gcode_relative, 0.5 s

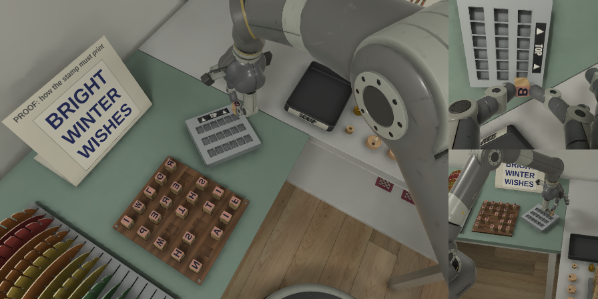R 722 -53 84, 6 0 -100, 99 -9 6, 17, tips 0 -22 175, 30 95 176, 0 18 178, -30 95 176. Camera 310 263 749, 40 -28 -87, -51 -86 5

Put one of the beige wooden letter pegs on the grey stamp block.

G91 G1 X1.3 Y-0.9 Z-3.3 A0.0 B0.0 C0.0 S2.0
